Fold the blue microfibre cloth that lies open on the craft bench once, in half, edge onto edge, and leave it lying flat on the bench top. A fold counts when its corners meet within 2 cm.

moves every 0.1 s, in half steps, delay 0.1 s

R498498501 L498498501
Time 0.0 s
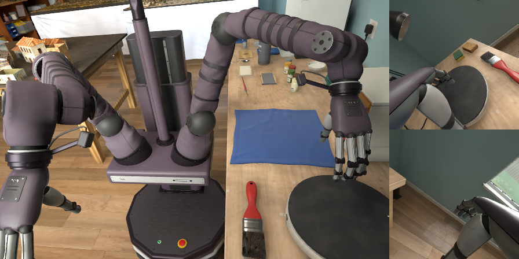C536 R423600312500600500487500401114t515476637i521609641m504609641r487610636l472611618e389559424 L570610364500600500513500599114t515524637i521391641m504391641r487390636l472389618e517553459

R499498504 L498498506
R502498507500498500500 L499498510
R511498513500494500500 L499496520500498500500
R521498520500488500500 L497496528500496500500
R534498528500482500500 L493496540500492500500
R545498533500478500500 L492494552500492500500
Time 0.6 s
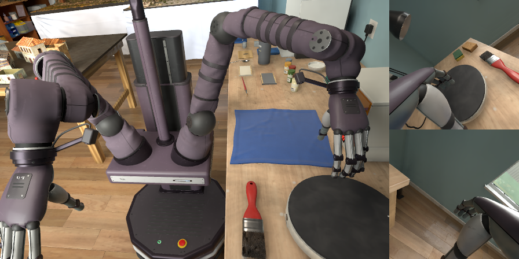C536 R426600315500600500493500400114t515476637i521609641m504609641r487610636l472611618e388559425 L570610368500600500511500599114t515524637i521391641m504391641r487390636l472389618e516553462

R555496540500474500500 L491494564500490500500
R564498546500470500500 L488496574500490500500
R570498554499468498500 L487496579500488500500
R577498558501466498500 L485496585500486500500
R580498563501464498500 L484496589500486500500
